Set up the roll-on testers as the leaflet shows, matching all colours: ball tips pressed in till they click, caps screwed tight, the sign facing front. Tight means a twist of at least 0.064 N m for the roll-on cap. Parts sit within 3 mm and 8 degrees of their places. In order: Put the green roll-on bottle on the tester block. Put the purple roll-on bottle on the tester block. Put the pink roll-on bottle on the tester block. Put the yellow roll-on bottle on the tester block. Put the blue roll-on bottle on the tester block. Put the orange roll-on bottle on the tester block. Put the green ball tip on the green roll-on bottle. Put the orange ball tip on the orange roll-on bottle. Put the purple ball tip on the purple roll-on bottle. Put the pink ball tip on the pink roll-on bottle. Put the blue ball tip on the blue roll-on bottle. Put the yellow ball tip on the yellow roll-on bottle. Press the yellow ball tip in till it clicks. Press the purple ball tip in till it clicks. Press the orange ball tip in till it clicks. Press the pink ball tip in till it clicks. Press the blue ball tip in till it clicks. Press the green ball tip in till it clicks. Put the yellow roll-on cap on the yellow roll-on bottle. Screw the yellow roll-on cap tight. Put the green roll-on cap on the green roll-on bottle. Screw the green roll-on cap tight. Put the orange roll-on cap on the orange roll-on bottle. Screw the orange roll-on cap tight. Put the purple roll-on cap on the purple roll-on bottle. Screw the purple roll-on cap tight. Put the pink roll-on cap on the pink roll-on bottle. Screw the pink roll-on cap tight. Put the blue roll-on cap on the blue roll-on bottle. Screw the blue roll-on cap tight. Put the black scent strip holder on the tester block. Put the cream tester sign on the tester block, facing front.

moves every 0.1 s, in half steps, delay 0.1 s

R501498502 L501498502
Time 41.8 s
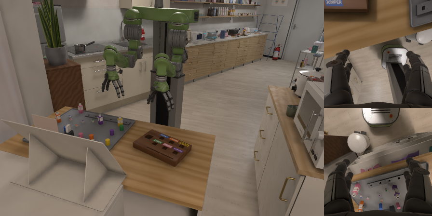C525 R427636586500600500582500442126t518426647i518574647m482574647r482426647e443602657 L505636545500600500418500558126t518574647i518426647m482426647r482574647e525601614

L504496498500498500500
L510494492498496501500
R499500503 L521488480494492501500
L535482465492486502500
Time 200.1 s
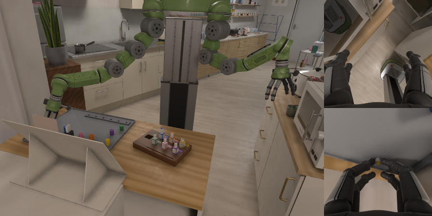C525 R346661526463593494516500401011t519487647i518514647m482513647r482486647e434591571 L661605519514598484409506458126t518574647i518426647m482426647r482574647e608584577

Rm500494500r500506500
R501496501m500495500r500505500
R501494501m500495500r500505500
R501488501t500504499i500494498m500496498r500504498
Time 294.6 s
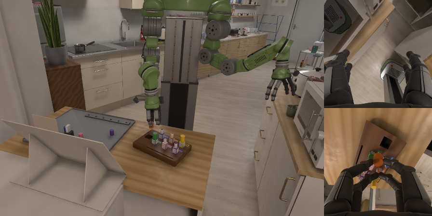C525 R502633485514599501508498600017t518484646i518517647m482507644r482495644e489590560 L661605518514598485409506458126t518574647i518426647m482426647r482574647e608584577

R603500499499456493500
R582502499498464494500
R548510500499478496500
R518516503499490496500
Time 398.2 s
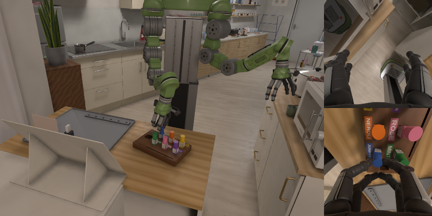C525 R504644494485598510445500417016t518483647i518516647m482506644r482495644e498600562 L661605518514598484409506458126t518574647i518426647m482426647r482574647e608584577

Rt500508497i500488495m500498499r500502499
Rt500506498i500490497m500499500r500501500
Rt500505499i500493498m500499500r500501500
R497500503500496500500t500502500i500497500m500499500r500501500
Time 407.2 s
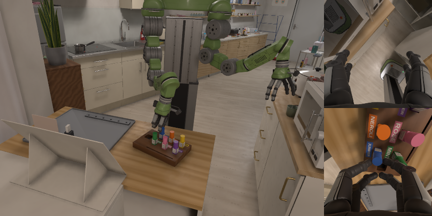C525 R503644493483598506463499407023t517480647i518519647m482510644r482491644e498602563 L661605518514598484409506458126t518574647i518426647m482426647r482574647e608584577

Rt501492500m500516502r500483502
Rm500510501
hold
Rr500498500
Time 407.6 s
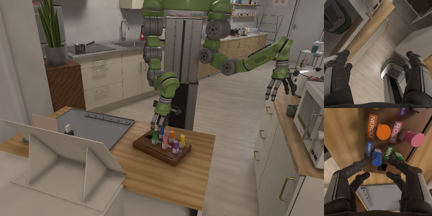C525 R503644493483598506463499407047t518468647i518531647m482530646r482470647e498602563 L661605518514598484409506458126t518574647i518426647m482426647r482574647e608584577

R497486503
R496470504
R486452502503482497500m500501500
R473442500506456498500
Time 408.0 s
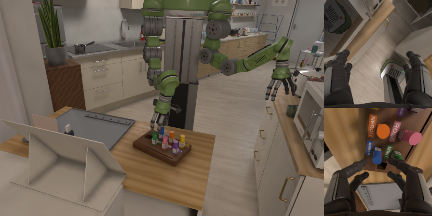C525 R503641494483598506463499407048t518468647i518532647m482531646r482468647e498600563 L661605518514598485409506458126t518574647i518426647m482426647r482574647e608584577

R458458497507430496500
R448482495510408494500
R447494494512398495500
R449500494511398498500
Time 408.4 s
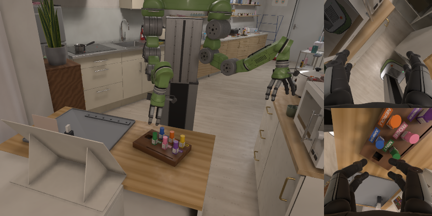C525 R495633493485599503513505401048t518468647i518532647m482532646r482468647e494594564 L662605519514598484409506458126t518574647i518426647m482426647r482574647e608584577

R454502496511398498500
R456500496511396498500
R457498500510396499500
R459500505508396501500
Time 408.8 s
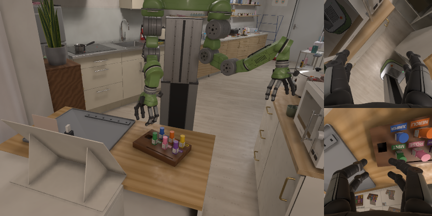C525 R485633491486599500579512440048t518468647i518532647m482532646r482468647e490592565 L661605518514598485409506459126t518574647i518426647m482426647r482574647e608584577

R460500506507396502500
R460500509508396503500
R460500512510398505500
R459500515510396505500
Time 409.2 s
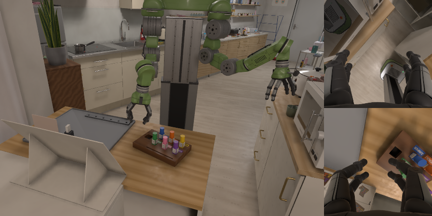C525 R476633492487599495598514514048t518468647i518532647m482532646r482468647e487591569 L661605519514598484409506458126t518574647i518426647m482426647r482574647e608584577

R458502519508396506500
R455502521507396507500
R453500523507396507500
R452500524508398509500
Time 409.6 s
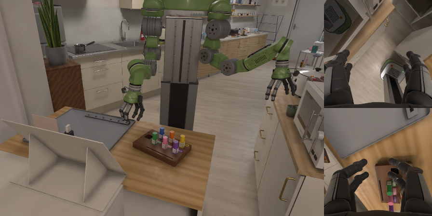C525 R467633495488599491558514581048t518468647i518532647m482532646r482468647e485589575 L661605518514598485409506458126t518574647i518426647m482426647r482574647e609584577

R447502525506398510500
R445502525506396510500
R442500525506396513500
R438500523506398513500
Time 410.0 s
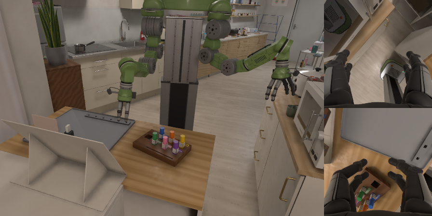C525 R456634500489599487483511598048t518468647i518532647m482532646r482468647e482588581 L661605519514598484409506458126t518574647i518426647m482426647r482574647e609584577

R436500522505398514500
R437500519505400514500e485500508
R442502516505410514500e486504502
R450504513503426513500
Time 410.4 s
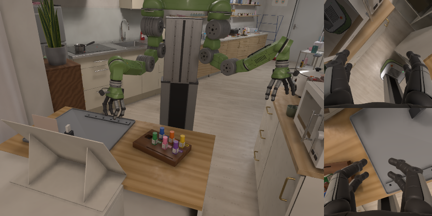C525 R442634504490598483418502558048t518468647i518532647m482532646r482468647e479586584 L661605519514598484409506458126t518574647i518426647m482426647r482574647e609584577

R467512508502452509500
R483518505500474506500
R494512502
hold
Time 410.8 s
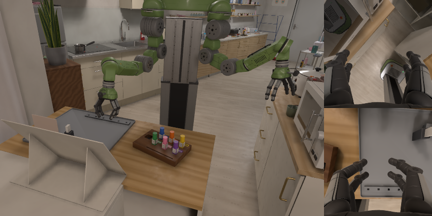C525 R435637505491598481402495522048t518468647i518532647m482532646r482468647e477587584 L661605518514598485409506458126t518574647i518426647m482426647r482574647e609584577

hold
hold
hold
B500493500
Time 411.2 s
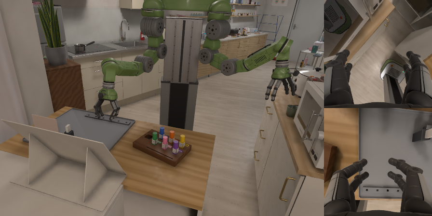C525 R435637505491598481402495521048t518468647i518532647m482532646r482468647e477587584 L661605519514598484409506458126t518574647i518426647m482426647r482574647e609584577

B500480500
B500466500
R484506503501500499500 B501455499
B501448499
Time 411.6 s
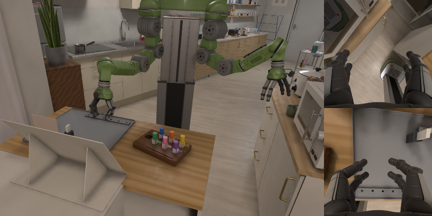C525 R426636506490598481402494521048t518468647i518532647m482532646r482468647e469587584 L653606519513598485409506458126t518574647i518426647m482426647r482574647e600584577

B501447499
B500451499
B500459499
B500471500
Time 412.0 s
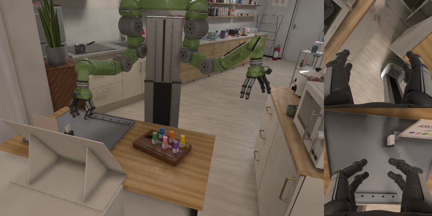C525 R400638507491598482402495521048t518468647i518532647m482532646r482468647e447587585 L626604519514598485409507459126t518574647i518426647m482426647r482574647e578584577

B500486500
hold
hold
hold
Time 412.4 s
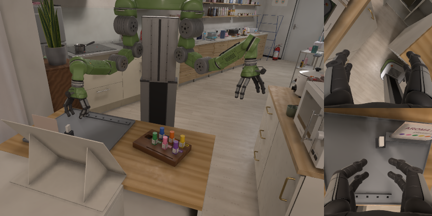C525 R396637507490598482402494521048t518468647i518532647m482532646r482468647e439587586 L623605520514598484409506459126t518574647i518426647m482426647r482574647e571584578

hold
hold
hold
hold
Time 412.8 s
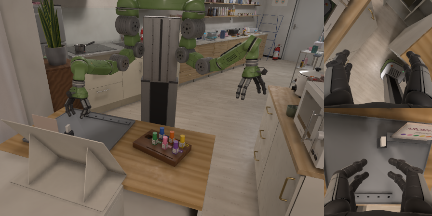C525 R396637507490598482402494521048t518468647i518532647m482532646r482468647e439587586 L623605519514598484409506459126t518574647i518426647m482426647r482574647e570584578

hold
hold
R501486499501500499500
R495478494504500499500
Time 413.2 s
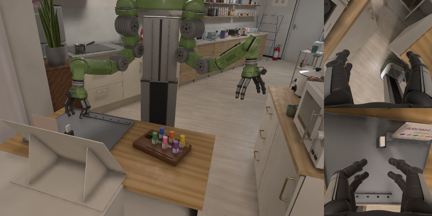C525 R396637507490598482402494521048t518468647i518532647m482532646r482468647e439587586 L623605520514598484409506459126t518574647i518426647m482426647r482574647e570584578

R483480475516500494500
R473486457529500487500
R470504449531500486500
R473528452529500487500
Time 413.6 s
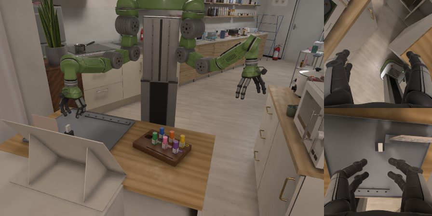C525 R392634501497600497402497521048t518468647i518532647m482532646r482468647e432580573 L623605520514598484409506459126t518574647i518426647m482426647r482574647e570584578

R482532471517498492500
R495524491506498497500
R501514504
hold
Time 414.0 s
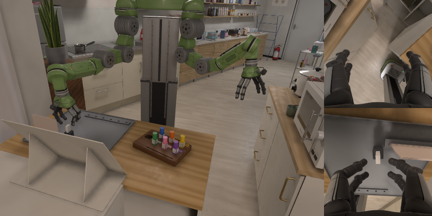C525 R389641495502600510402500520048t518468647i518532647m482532646r482468647e424574558 L622605519514598485409506459126t518574647i518426647m482426647r482574647e570584578

hold
hold
hold
hold
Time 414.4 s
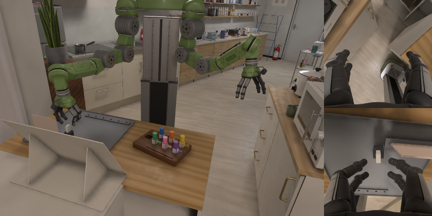C525 R389641496502600509402500520048t518468647i518532647m482532646r482468647e425575558 L623605520514598484409506459126t518574647i518426647m482426647r482574647e570584578

hold
R500498503
hold
hold
